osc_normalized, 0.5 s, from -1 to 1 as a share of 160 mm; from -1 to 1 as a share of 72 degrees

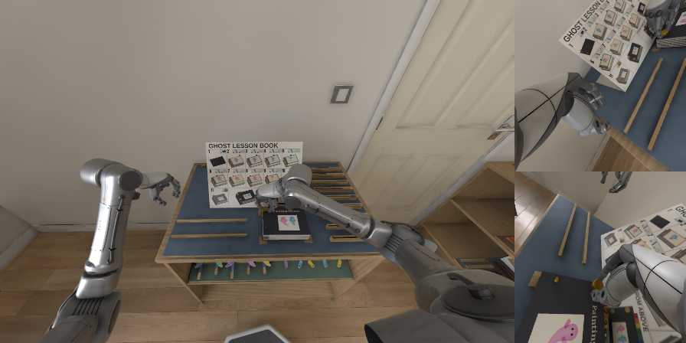R 556 -138 869, 3 -2 -100, 54 84 -1, 11, tips 15 31 134, 16 67 135, 7 48 68, -11 47 60. L 617 224 954, 0 0 -100, -74 67 0, 33, tips 15 -26 135, 26 -75 135, 7 -75 136, -11 -43 71. Base. Head -12 41. Camera 138 -17 1464, 73 -15 -67, -20 -98 0

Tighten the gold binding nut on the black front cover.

[0.003, -0.001, 0.000, 0.006, -0.011, -0.226, 1.00, 0.000, 0.000, 0.000, 0.000, 0.000, 0.000, 0.000, 0.000, 0.000, 0.000, 0.000, 0.000, 0.000, 0.000, 0.000, 0.000, 0.000, 0.000, 0.37, 0.000, 0.000, 0.000, 0.000, 0.000, 0.000, 0.000, 0.000, 0.000, 0.000, 0.000, 0.000, 0.000, 0.000, 0.000, 0.000, 0.000]
